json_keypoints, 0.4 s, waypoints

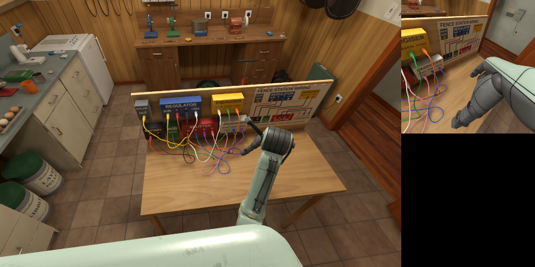R 327 512 294, -25 30 -92, 88 47 -8, 82, tips 20 -13 147, 19 125 148, 8 52 89, -13 48 79. Base. Head 83 48. Camera 40 78 890, 8 66 -74, 99 -12 0
{"arm": {"points": [357.1, 475.1, 404.6, 282.0, 487.5, 298.7, 371.5, 535.8, 290.1], "thumb": [19.7, -12.7, 147.2], "index": [19.5, 125.0, 148.0], "middle": [7.8, 52.1, 89.2], "ring": [-13.4, 48.0, 79.3]}, "base": [0.0, 0.0, 0.000], "head": [1.452, 0.839]}

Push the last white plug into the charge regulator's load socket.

{"arm": {"points": [430.8, 449.9, 365.9, 361.5, 453.4, 255.5, 444.6, 512.6, 252.4], "thumb": [19.5, -12.9, 147.1], "index": [19.6, 124.6, 148.0], "middle": [7.8, 52.0, 89.0], "ring": [-13.4, 48.3, 79.3]}, "base": [0.1, 0.0, 0.000]}
